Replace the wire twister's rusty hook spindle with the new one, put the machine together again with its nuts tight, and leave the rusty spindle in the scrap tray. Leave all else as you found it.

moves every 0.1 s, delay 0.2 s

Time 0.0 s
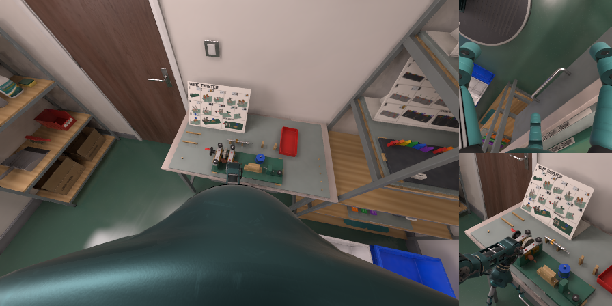C560 R503731312500600500505500600148t500416653i573542653m427542653e502647270

hold
R500500500500502500500t500506500i495497500m505497500
R500500500500506500500t500512500i490494500m510494500
R500500500500510500500t500511500i490494500m510494500
R500499500500514500500t500509500i491495500m509495500
R500498500500517500500t500506500i491495500m509495500
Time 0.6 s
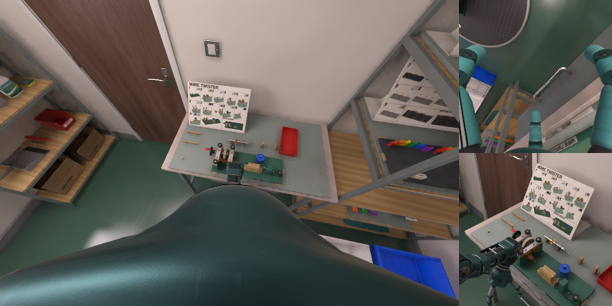C560 R503731312500600500511500599134t500425653i565538653m435538653e502647270

R500498500500518500500t500505500i491495500m509495500
R500498500500517500500t500505500i491495500m509495500
R500497500500517500500t500507500i491495500m509495500
R500496500500517500500t500508500i491495500m509495500
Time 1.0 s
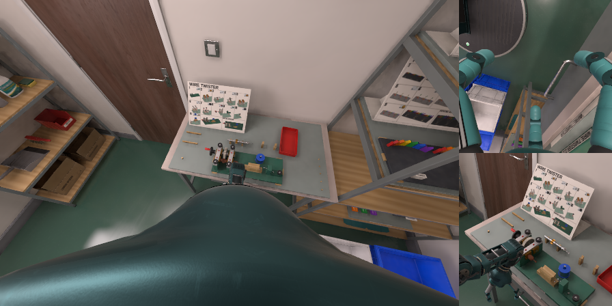C560 R503731312500600500535500594112t500433653i554531653m446531653e503647269

R500495500500517500500t500508500i490494500m510494500
R500495500500517501500t500508500i490494500m510494500
R500494500500517501500t500508500i490494500m510494500
R500493500500517500500t500508500i489494500m511494500
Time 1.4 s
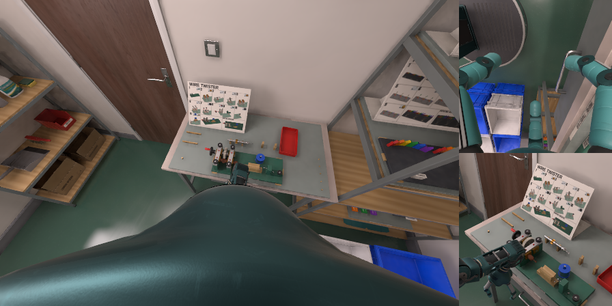C560 R503729312500600500558500582089t500443653i543525653m457525653e504648266

R500492501500517500500t500509500i489494500m511494500
R499491500500517500500t500512500i495497500m505497500
R499489500501517500500t500512500i495497500m505497500
R500487501501517500500t500513500
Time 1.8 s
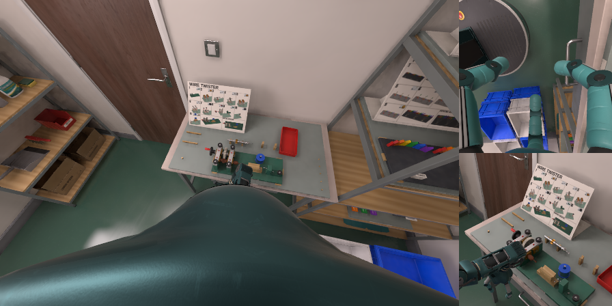C560 R503726313500600499577501564062t500453653i531518653m469518653e504648263

R500485500500517500500t500505498i491495497m509495497
R499482501500517500500t500516494i477487490m523487490
R497479501500517500500t500503499i497498499m503498499
R497477502500517500500t500511497i491495496m509495496
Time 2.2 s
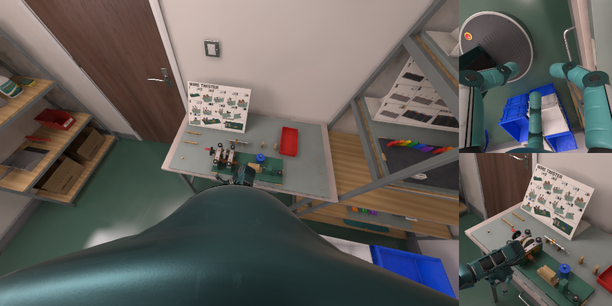C560 R502719313500600500591500542043t500466652i524514651m476514651e503649258

R497476502500517500500t500495503i513507505m487507505
R496475503500517500500
R494474503500517500500
R493473506500516500500
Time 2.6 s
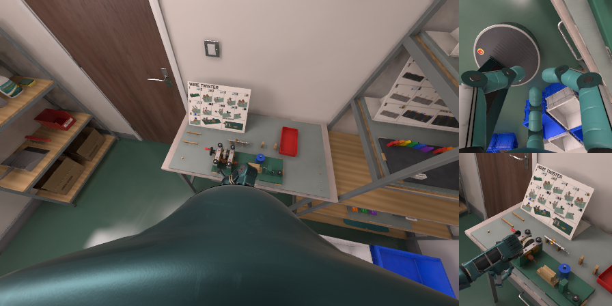C560 R501709314500600500598500517032t500473651i520512650m480512650e502649253

R492473510500515500500
R491473514500514500500
R490473515500514500500
R489476517500514500500
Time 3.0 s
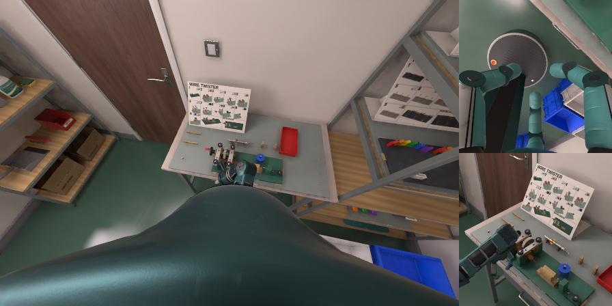C560 R498697317500600500600500494046t500469652i527516652m473516652e502649252

R488480520500515501500
R487484523500516501500
R486489526500516500500
R486492528500515500500
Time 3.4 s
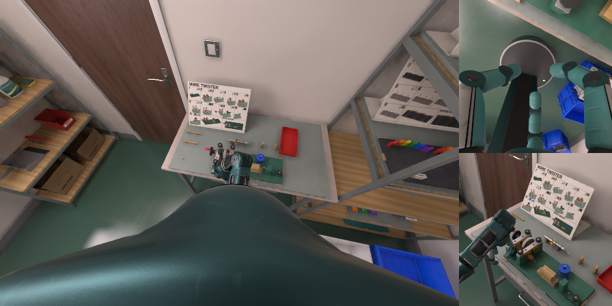C560 R492687325500600500596500472046t500469652i527516652m473516652e502649256

R486493529500514500500
R487495528501513500500
R487497528501512500500
R490498524501510500500
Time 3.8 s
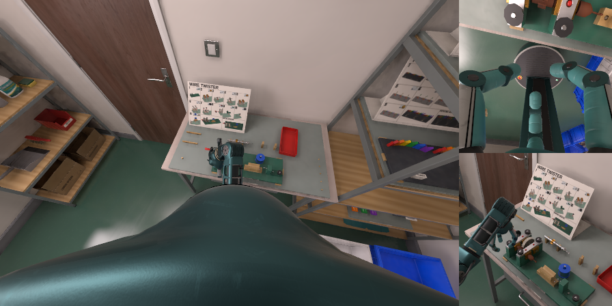C560 R486684337500600499587499451046t500469652i527516652m473516652e502648265

R493499519501508500500
R496499512
R499500505500502500500
hold
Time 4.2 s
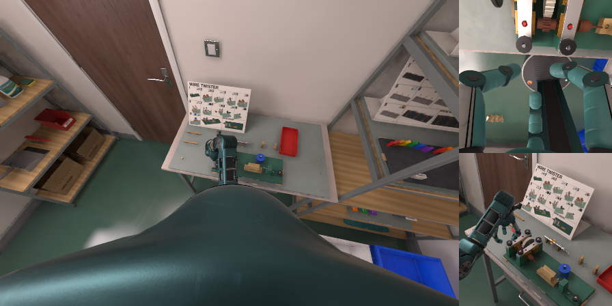C560 R482683346500600500580500439046t500469652i527516652m473516652e500646272

R500500499
hold
hold
B501500500
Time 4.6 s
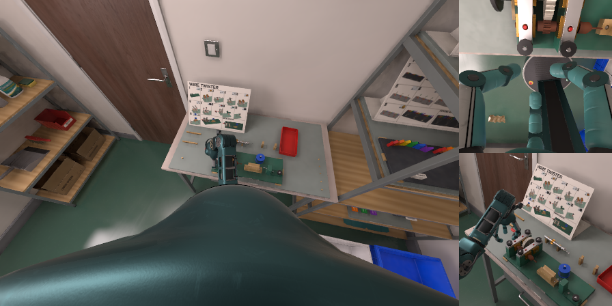C560 R482683347500600500579500439046t500469652i527516652m473516652e500646274

B510500500
B525500500
B540500500
B550500500
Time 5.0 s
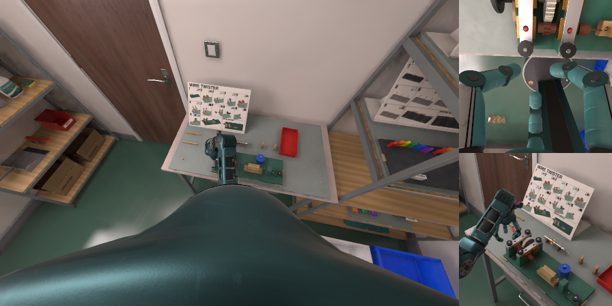C560 R482683348500600500579500439046t500469652i527516652m473516652e500646274

B553500500
B550500500
B542500500
B528500500
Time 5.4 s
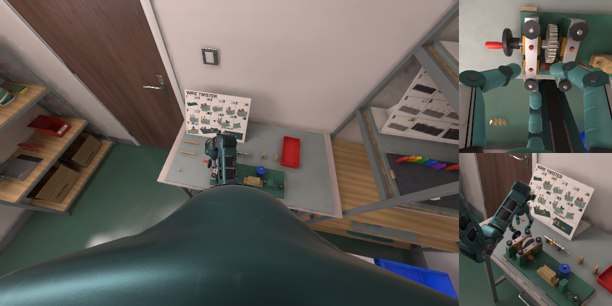C560 R482684346500600499579500439046t500469652i527516652m473516652e500646269

B512500500
hold
hold
hold
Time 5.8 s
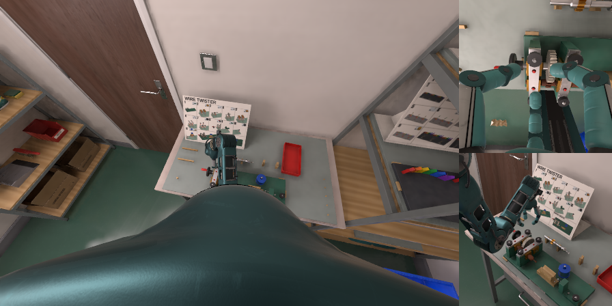C560 R482684346500600499579499439046t500469652i527516652m473516652e500646272

hold
hold
hold
hold
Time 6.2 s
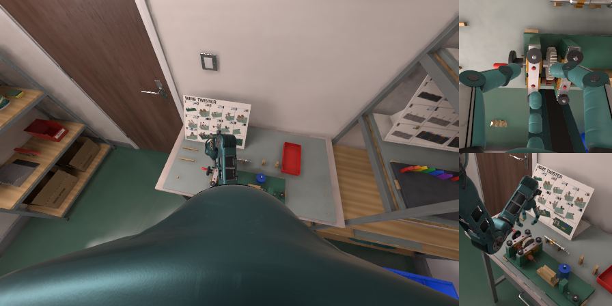C560 R482683347500600500579500439046t500469652i527516652m473516652e500646274

hold
hold
R500502501500503500500t500502500i498499500m502499500
R499505502500506500500t500505499i493496498m507496498
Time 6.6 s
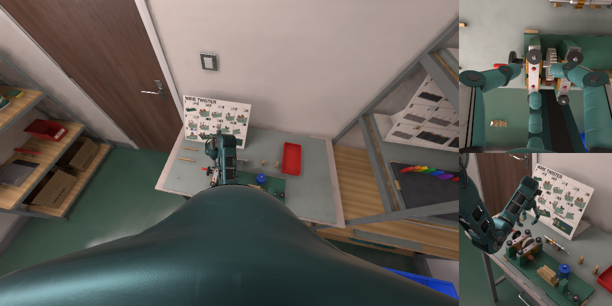C560 R482683347500600500579500439046t500469652i527516652m473516652e500646274

R499508502500510500500t500502500i498499500m502499500
R499510501500513500500
R500511500500514500500
R500511500500515500500
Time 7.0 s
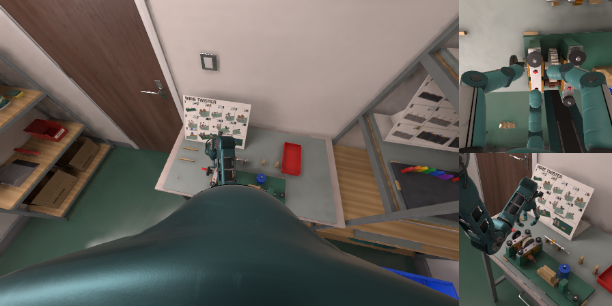C560 R482686347500600500572500430038t500472652i523514652m477514652e500646272

R500511501501515500500
R500512501501514500500
R500513501500514500500
R500513501500514499500
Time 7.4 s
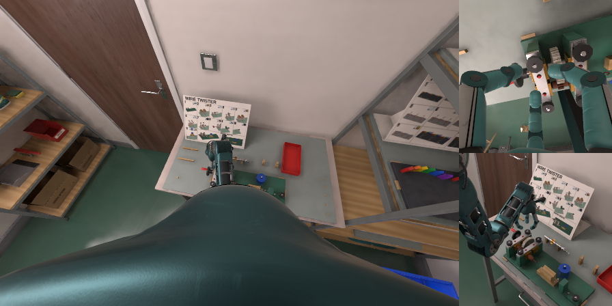C560 R482691348500600500555500416040t500471652i525514652m475514652e499647269

R500511500500511499500
R500508500500508500500
hold
R500501500501501500500
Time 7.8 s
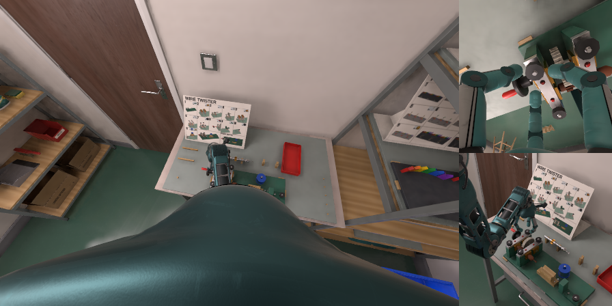C560 R482696348500600499538499408040t500471652i525514652m475514652e499648268

hold
hold
R500502501
R501505502
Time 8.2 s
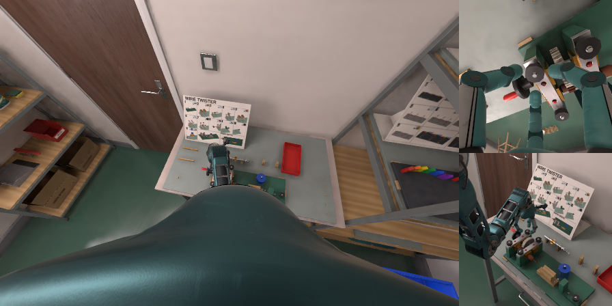C560 R482696348500600500536500407040t500471652i525514652m475514652e499648267

R501506502
R500506501
R500506500
R500506500
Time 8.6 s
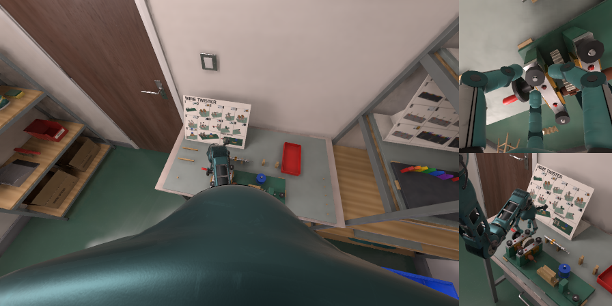C560 R482698349500600500536500407040t500471652i525514652m475514652e499648267

hold
R500501500
hold
Rt500505500i495497500m505497500
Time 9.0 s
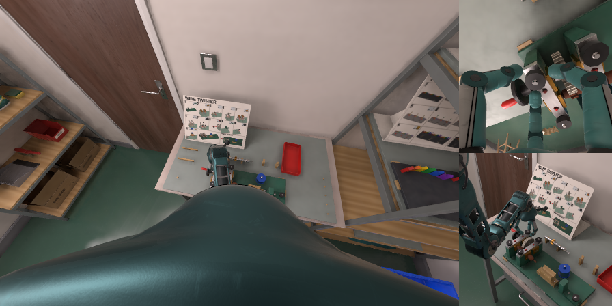C560 R482700349500600500536500407040t500471652i525514652m475514652e499648267

Rt500511500i490494500m510494500
Rt500504499i494497498m506497498
Rt500516493i480488489m520488489
Rt500507497i490494495m510494495
Rt500520491i475486486m524486486
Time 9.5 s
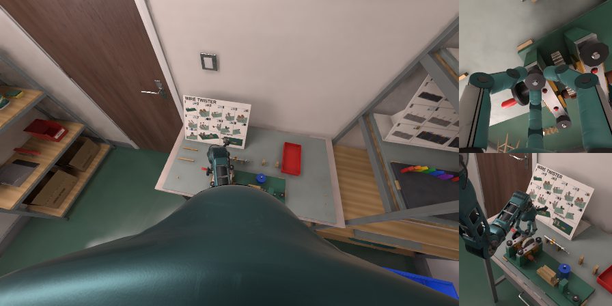C560 R482700349500600500536500407026t500478652i519511652m482511652e499648267

Rt500531481i463478470m537478470
Rt500534477i460477464m540477464
Rt500533478
Ri461477465
hold
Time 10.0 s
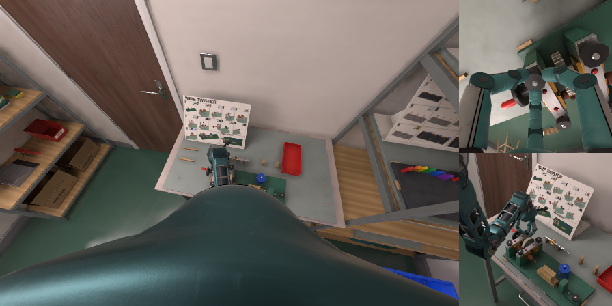C560 R482701349500600500536500407021t500481651i516509651m483510651e499648267

hold
R499499499500494500500
R499499498500486500500
R500499498500478500500
R500499498499472500500
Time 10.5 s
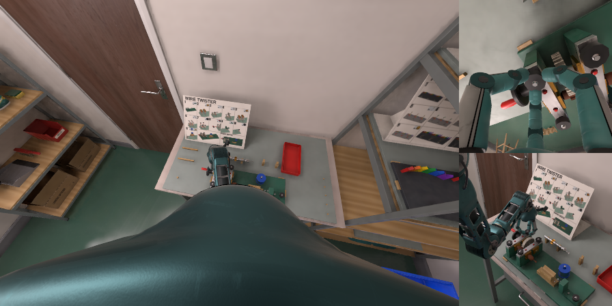C560 R482701349500600500540500408021t500482651i516509651m483510651e499648267

R500499497499469500500
R500499497500468500500
R500499497500468501500
R500499497499468501500
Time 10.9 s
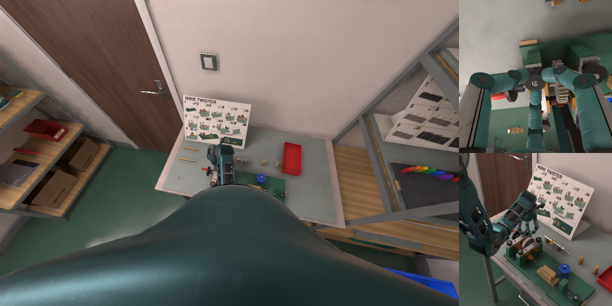C560 R482701348501600500571499429021t500481651i516509651m483510651e500647270

R500499497499469500500
R500499497500469500500
R500499497499468500500
R500499497499468500500
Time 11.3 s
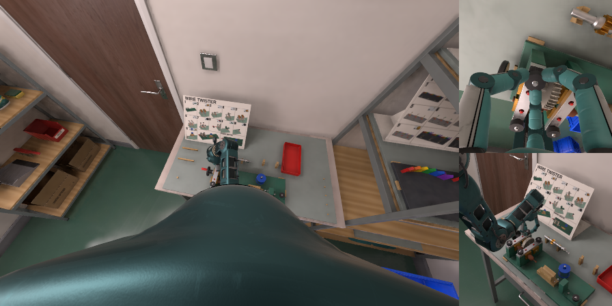C560 R482701348500600500595500469021t500482651i516509651m483510651e501645276

R500499497499468500500
R500499497499469500500
R501499497499469500500
R501499497499470500500
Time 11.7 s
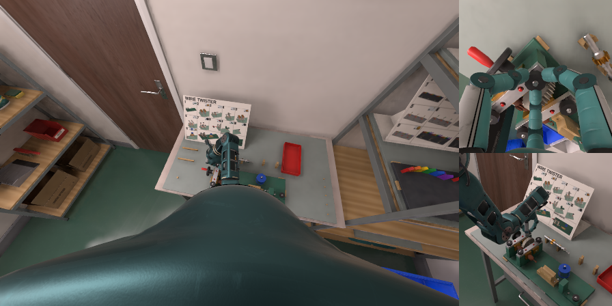C560 R482701348501600501599499515021t500482651i516509651m483510651e501642284

R501499497499481500500
hold
hold
R501498498
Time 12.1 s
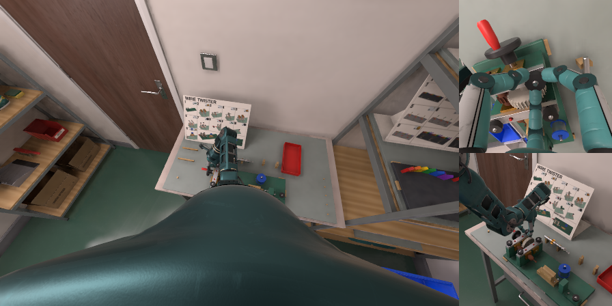C560 R482701348500600500586500551021t500482650i516509651m483510651e500639291

R501497498
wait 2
Rt500517491i477488486m524486486
Rt500500501i499500500m501500500
Rt500499500i501500500m499500500
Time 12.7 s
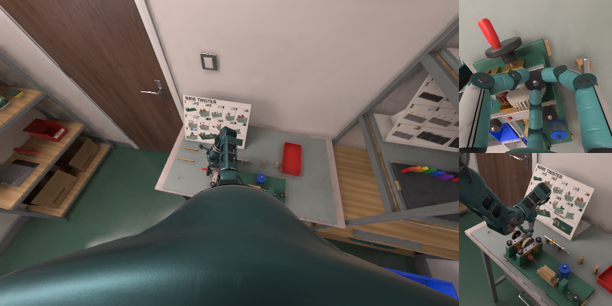C560 R482701348500600500586500552021t500482651i516509651m483510651e500638291

Rt500499499i501500499m499501499
Rt500499499i500500499m499500499
Rt500498499i500500499m498501499
Rt500497500i501500499m498501500
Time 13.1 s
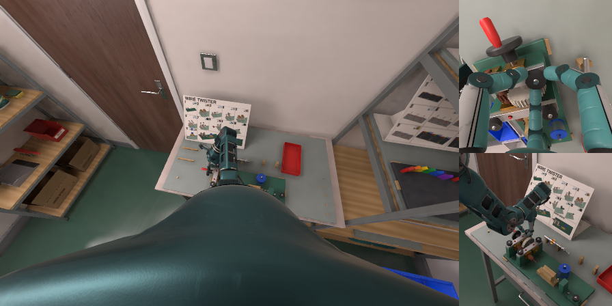C560 R482700348500600500586500552027t500479651i519511652m481511652e500638292

Rt500498500
Rt500500501
Rt500501500
R500500500500503500500
R500501500500510500500
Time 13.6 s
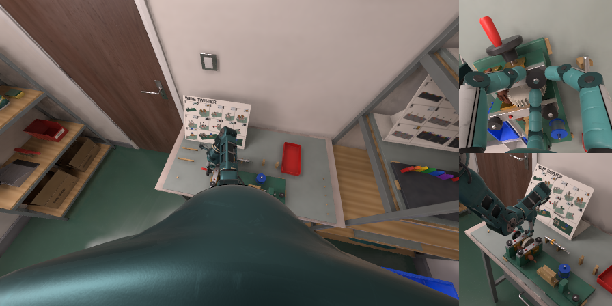C560 R482700348500600500586500552031t500477651i521512651m479512651e500638292

R501501499500521500500
R501501499500533500500
R500500500501541500500
R499500500501543500500t500498500i502501500m499501500
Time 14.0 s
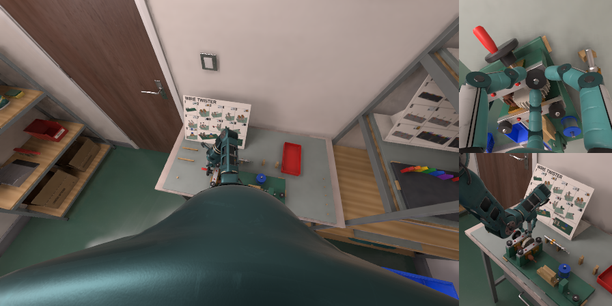C560 R482700348501600499595500531030t500477651i521512651m479512651e500640289

R500500499500544500500t500498501i502501501m498501501
R500500500500544500500t500498501
R500500500501543500500t500498501
R499500499501543500500i501501500
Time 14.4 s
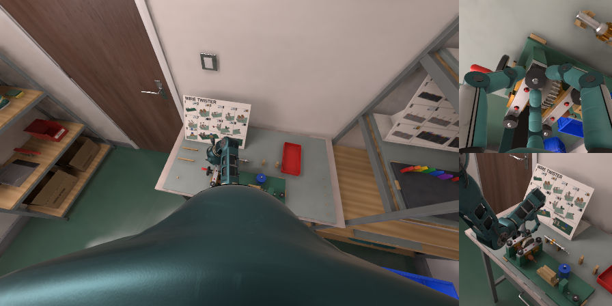C560 R482700348500600499594499467033t500476651i522513652m478513652e501645278

R499500499501544500500t500498500m499501500
R500500500500544500500
R499499500500534500500
R499499501501516500500
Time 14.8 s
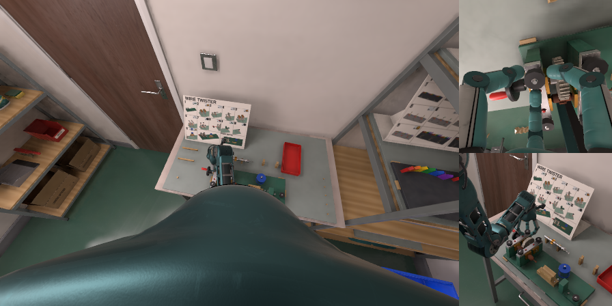C560 R482700348500600500555500416036t500474652i523513652m477513652e499647269

hold
hold
Rt500504500i496498500m504497500
Rt500510500i492495500m509495500
Rt500507498i490494496m511494496
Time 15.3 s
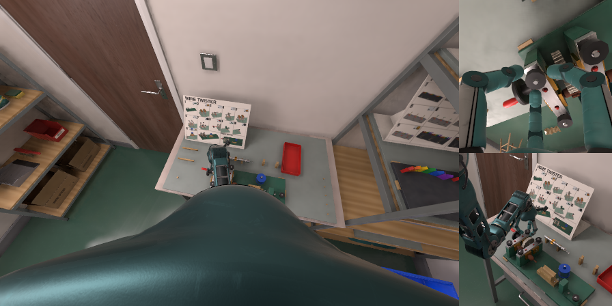C560 R482700349500600500535500406037t500473652i523513652m476514652e499648267

Rt500500501i500500501m501500500
Rt500508497i490494496m510494495
Rt500522489i474485484m526485484
Rt500533479i461478467m539477467
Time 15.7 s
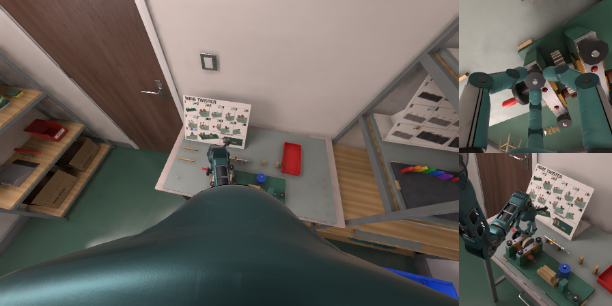C560 R482700349500600500535500406027t500478652i519511652m482511652e499648267

Rt500535476i461477464m540477464
R500500500500492500500t500534477i462478465m539478465
R500499500500477500500i462478466m538478466
R500499500499467500500
R500499500499464500500
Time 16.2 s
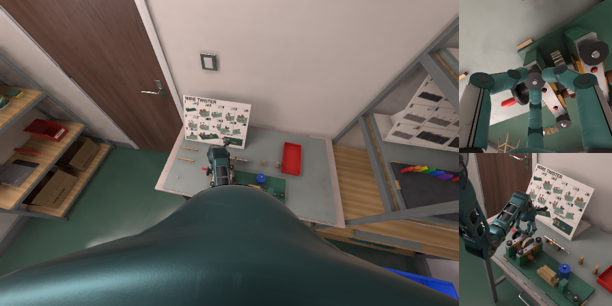C560 R482700348500600500539500408021t500480651i516509651m484509651e499648267

R500499500500463500500
R499499500500463500500
R499500500500463500500
R500500500500463500500
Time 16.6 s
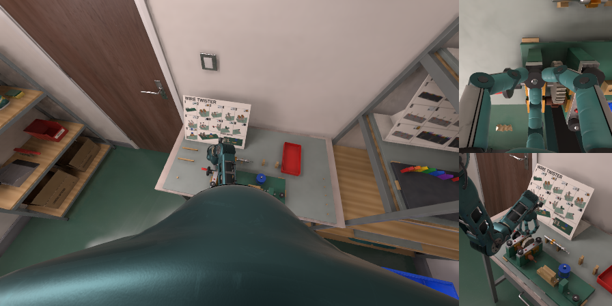C560 R482700348500600500580500439021t500480651i516509651m484509651e500647272

R500500500500463500500
R499500500499463500500
R499500500499463500500
R499500500499464500500
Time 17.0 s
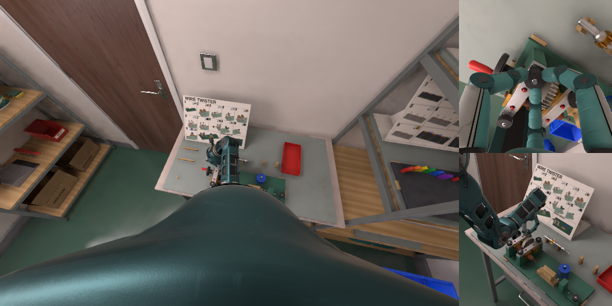C560 R482700348500600501600500490021t500480651i516509651m484509651e501644280

R499500500500468500500
R499499499500476500500
R499499499500485500500i463477466m538477466
Ri462477466m537477466
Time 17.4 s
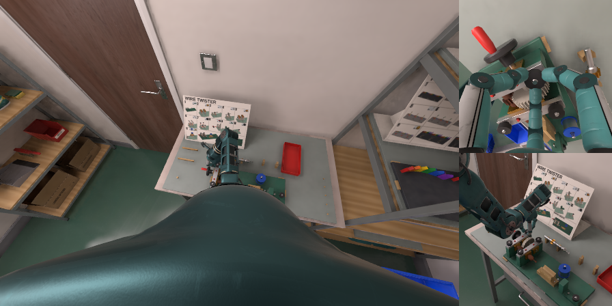C560 R482700348500600500591500542021t500480651i516509651m484509651e500639290

Ri463477466m537477466
Ri463477466m537477466
Ri463477466m537477466
Rt500519490i478486486m521487486
